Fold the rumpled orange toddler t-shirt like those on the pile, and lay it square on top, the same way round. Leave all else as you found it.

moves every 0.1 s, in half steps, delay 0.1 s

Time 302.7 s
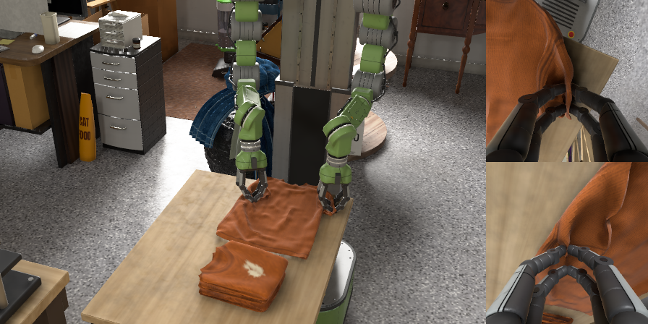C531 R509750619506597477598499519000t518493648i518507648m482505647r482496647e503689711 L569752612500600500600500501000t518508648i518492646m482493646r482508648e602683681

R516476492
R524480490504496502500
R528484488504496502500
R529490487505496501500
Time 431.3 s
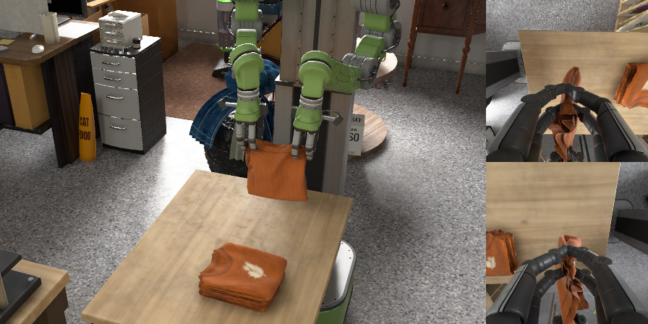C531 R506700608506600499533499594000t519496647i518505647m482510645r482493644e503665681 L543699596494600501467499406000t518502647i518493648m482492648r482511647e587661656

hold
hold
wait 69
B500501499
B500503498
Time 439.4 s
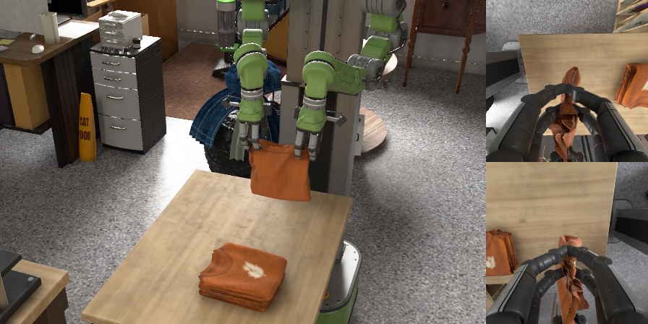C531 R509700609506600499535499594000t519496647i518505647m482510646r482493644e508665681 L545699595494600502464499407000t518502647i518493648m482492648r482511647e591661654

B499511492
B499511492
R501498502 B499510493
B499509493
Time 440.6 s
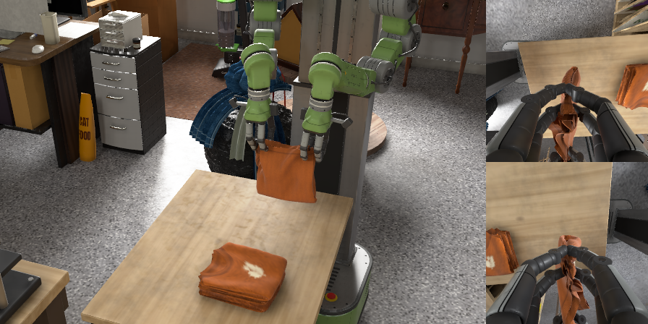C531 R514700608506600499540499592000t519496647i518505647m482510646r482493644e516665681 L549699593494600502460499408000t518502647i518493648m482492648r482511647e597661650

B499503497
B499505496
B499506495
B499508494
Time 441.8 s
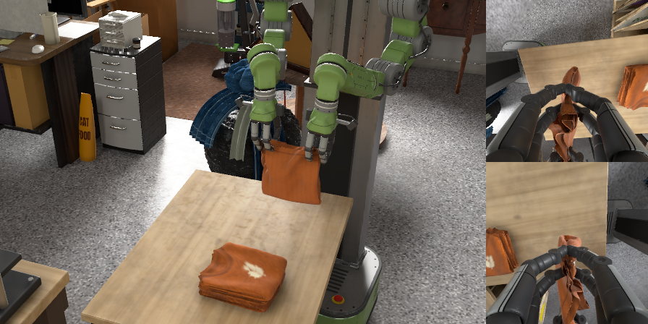C531 R518700608506600499544499590000t519496647i518505647m482510646r482493644e523665681 L552699592494600502456499410000t518502647i518493648m482492648r482511647e604661646

B499509494
B499508494
B499506495
B499505496
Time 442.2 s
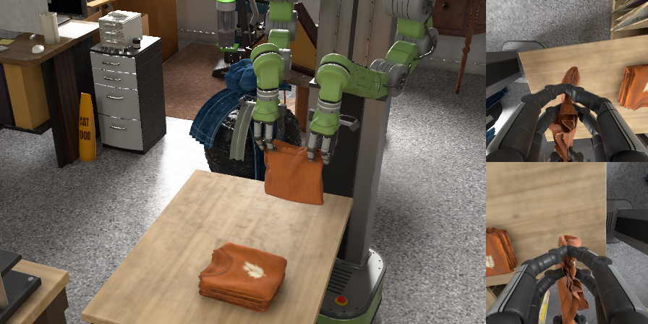C531 R520700608506600498546499589000t519496647i518505647m482510646r482493644e527665681 L554699591494600502454499411000t518502647i518493648m482492648r482511647e606661644

B500504498
B500503498
hold
hold
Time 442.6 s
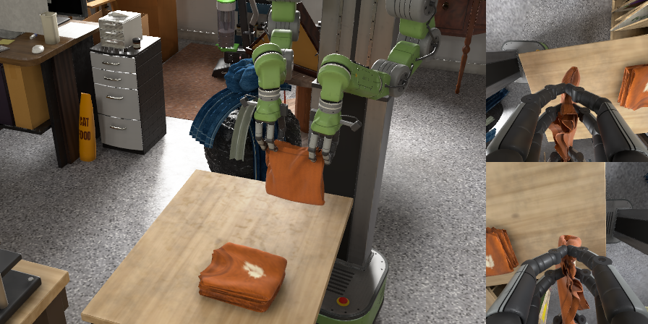C531 R521700608506600498547499588000t519496647i518505647m482510646r482493644e528665681 L555699591494600502453499412000t518502647i518493648m482492648r482511647e607661643

B500502499
B499504497
B499506495
B499507495
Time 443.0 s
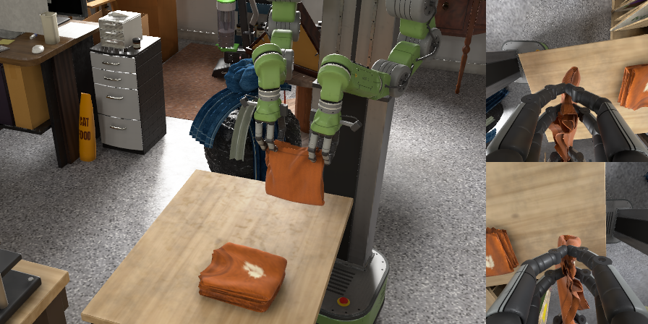C531 R521700608506600498547499588000t519496647i518505647m482510646r482493644e529665681 L555699590495600502453500412000t518502647i518493648m482492648r482511647e608661643

B499509494
B499509493
B499510492
B499510493
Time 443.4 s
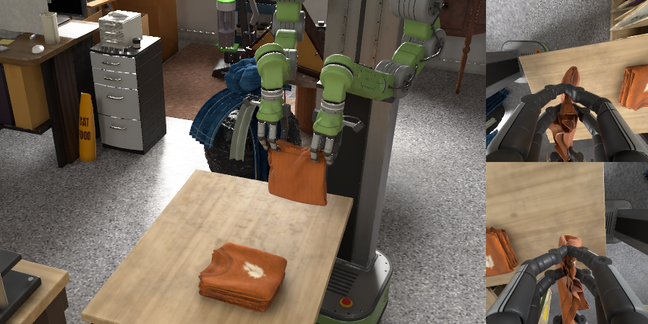C531 R523700608506600498549499587000t519496647i518505647m482510646r482493644e532665680 L556699590495600502451499413000t518502647i518493648m482492648r482511647e610661641

B499511492
B499510492
B499510492
B499510493
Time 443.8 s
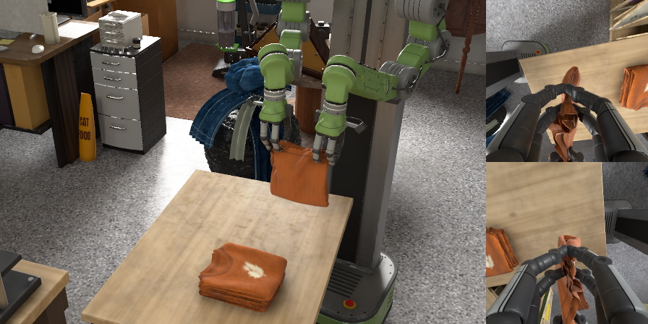C531 R525700608506600498551499586000t519496647i518505647m482510645r482493644e536665680 L558699589495600503449499414000t518502647i518493648m482492648r482511647e613661639

B499510493
B499509494
B499507495
B499506496
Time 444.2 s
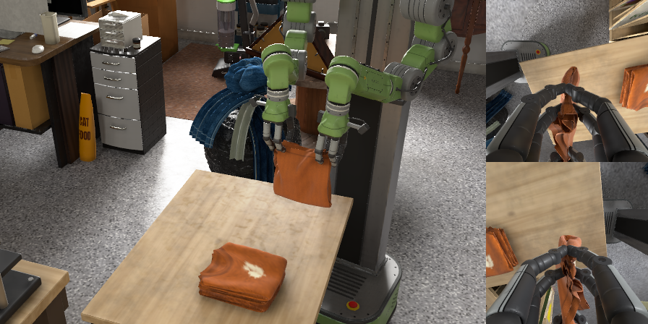C531 R527700608505600498552499585000t519496647i518505647m482510645r482493644e539665679 L560699588495600503448499415000t518502647i518493648m482492648r482511647e616661637

B500504497
B500503498
hold
B500501499
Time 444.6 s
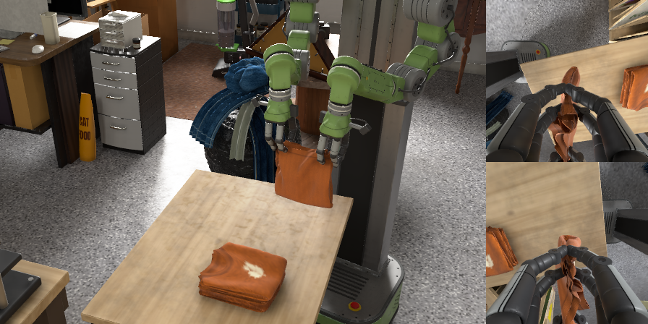C531 R528700607505600498553499585000t519496647i518505647m482510645r482493644e541665679 L560699587495600503447499415000t518502647i518493648m482492648r482511647e617661636

B500502498
B499503497
B499505497
B499506496
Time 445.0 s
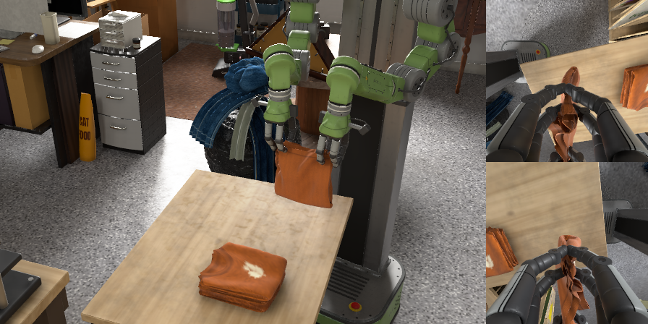C531 R528700608506600498554499584000t519496647i518505647m482510645r482493644e541665679 L560699587495600503446500416000t518502647i518493648m482492648r482511647e617661636

B499508494
B499509493
B499510493
B499510493
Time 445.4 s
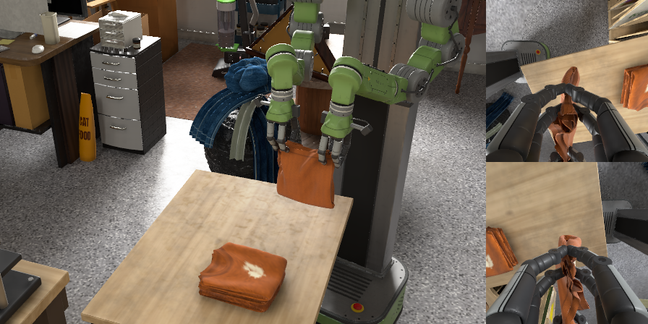C531 R529700607505600498555499584000t519496647i518505647m482510645r482493644e544665679 L562699587495600503445499417000t518502647i518493648m482492648r482511647e619661634

B499510492
B499510492
B499510492
B499510493
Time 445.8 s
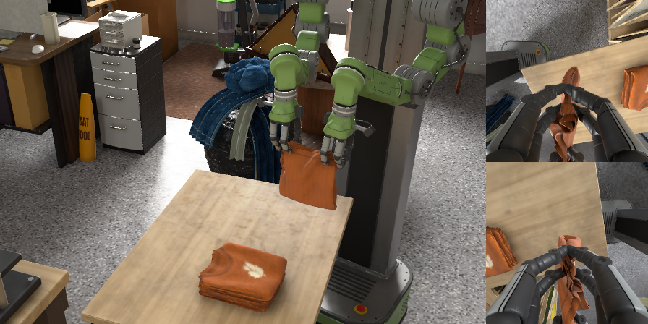C531 R531700607505600498557499582000t519496647i518505647m482510645r482493644e547665678 L563699585495600503443500418000t518502647i518493648m482492648r482511647e622661632

B499510493
B499509493
B499508494
B499507495
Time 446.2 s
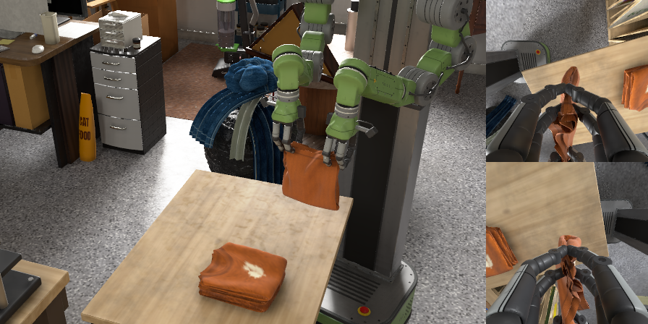C531 R533700607505600498558499581000t519496647i518505647m482510645r482493644e551665677 L565699584495600503441499419000t518502647i518493648m482492648r482511647e624661629

B500506496
B500504497
hold
hold
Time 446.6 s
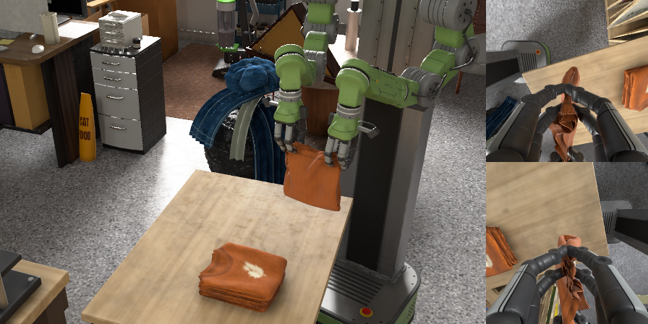C531 R535700606505600498559499580000t519496647i518505647m482510645r482493644e553665677 L566699584495600503440499420000t518502647i518493648m482492648r482511647e626661628

B500501499
B500503498
B499504497
B499505496
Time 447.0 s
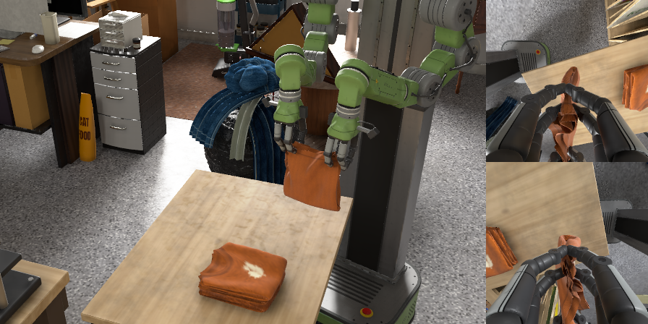C531 R534700606505600498560499580000t519496647i518505647m482510645r482493644e553665676 L565699584495600503440499420000t518502647i518493648m482492648r482511647e626661627

B499507495
B499509494
B499509493
B499510493
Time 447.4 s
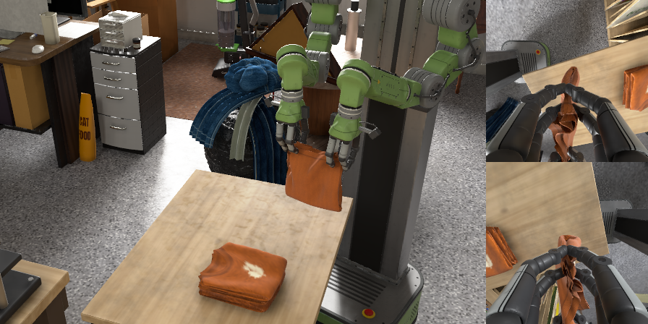C531 R536700606505600497561499579000t519496647i518505647m482510645r482493644e556665676 L567699583495600503439499421000t518502647i518493648m482492648r482511647e628661626

B499510493
B499511492
B499510492
B499510492
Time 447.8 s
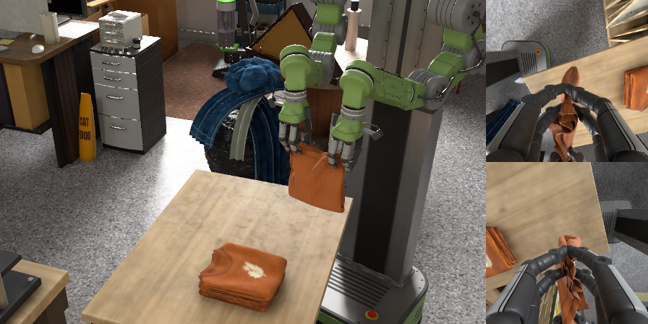C531 R538700605505600497562499578000t519496647i518505647m482510645r482493644e559665675 L568699582495600503437500422000t518502647i518493648m482492648r482510647e630661623

B499510493
B499510493
B499509494
B499507494
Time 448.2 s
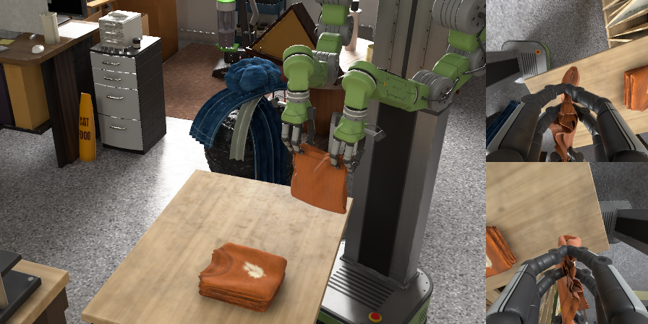C531 R540700605505600497564499577000t519496647i518505647m482510645r482493644e563665674 L570699580495600503436500423000t518502647i518493648m482492648r482510647e632661621

B499506495
B500504497
B500503498
hold
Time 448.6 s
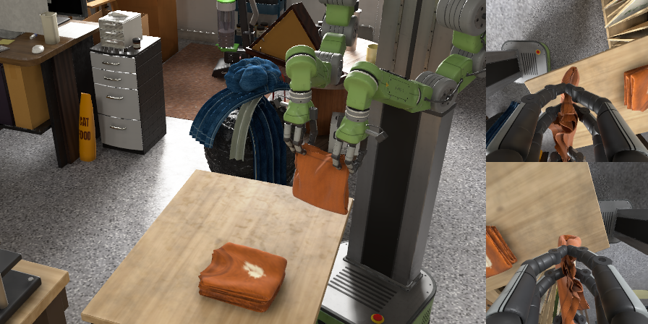C531 R541700604505600497565499576000t519496647i518505647m482510645r482493644e565665673 L571699580495600504435499424000t518502647i518493648m482492648r482510647e634661619

B500501499
B500502499
B499504498
B499505496
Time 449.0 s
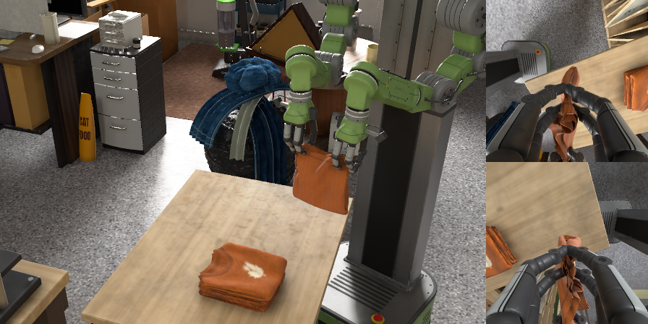C531 R541700604505600497565499576000t519496647i518505647m482510645r482493644e565665673 L570699579495600503434500425000t518502647i518493648m482492648r482510647e634661619

B499506495
B499507494
B499509494
B499510493
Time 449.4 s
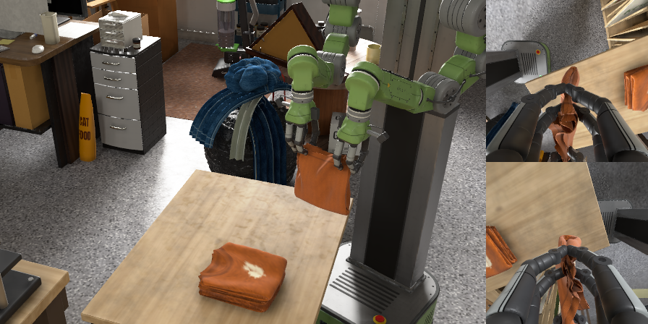C531 R543700604505600497566499575000t519496647i518505647m482510645r482493644e567665673 L571699579495600504433499425000t518502647i518493648m482492648r482510647e635661617

B499510493
B499510492
B499511492
B499511492
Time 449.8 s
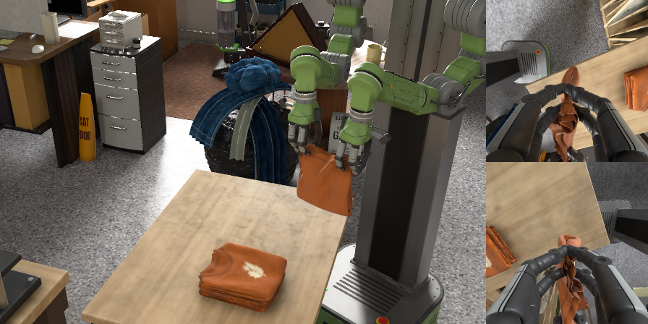C531 R545700603505600497568499573000t519496647i518505647m482510645r482493644e571665671 L573699577495600504432500427000t518502647i518493648m482492648r482510647e637661615

B499510493
B499509493
B499508494
B499507494
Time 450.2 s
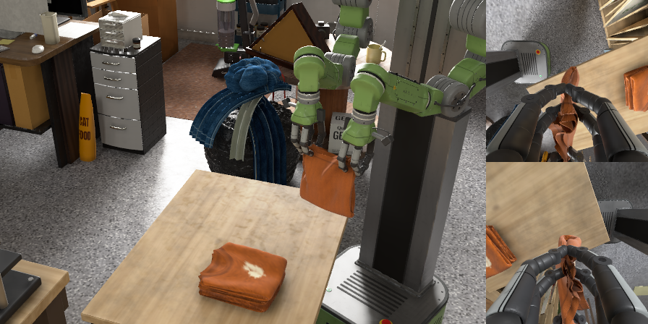C531 R547700603505600497570499572000t519496647i518505647m482510645r482493644e574665670 L574699576495600504430500428000t518502647i518493648m482492648r482510647e640661612

B500506495
B500505497
B500504498
hold
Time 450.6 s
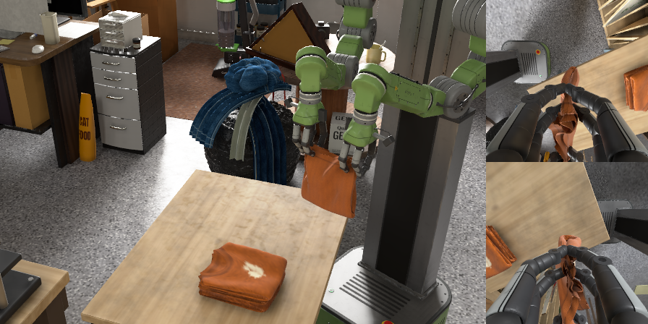C531 R548700602505600497571499571000t519496647i518505647m482510645r482493644e576665669 L575699575495600504429499429000t518502647i518493648m482492648r482510647e641661610

B500502498
B499503497
B499504497
hold
